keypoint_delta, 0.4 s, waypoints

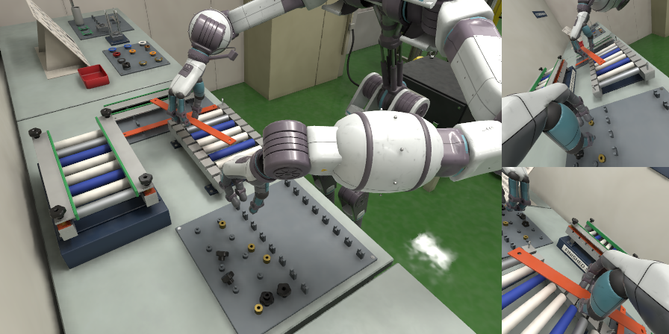R -186 587 908, -2 100 -3, -66 -3 -75, 20, tips 22 38 153, 33 78 154, 8 78 154. L -9 596 562, 1 100 -1, 75 -2 -66, 22, tips 21 -37 153, 34 -79 154, 9 -79 154. Base. Camera 723, 0 66 76, 100 0 0

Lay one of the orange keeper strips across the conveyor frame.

R514507450493500488504502519t503528490i498486495m500486494 L514553458496501506501500498t500500500i500500500m500500500 B500500500
